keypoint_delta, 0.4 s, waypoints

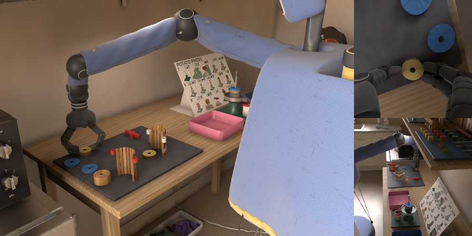R -370 622 1206, 0 100 0, -94 0 -35, 44, tips 0 -36 160, 15 30 160, -15 30 160. Base. Camera 645, 0 37 93, 100 0 0

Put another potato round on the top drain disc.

R500492500486499494515499505t500503498i500497499m500497499 B500500500
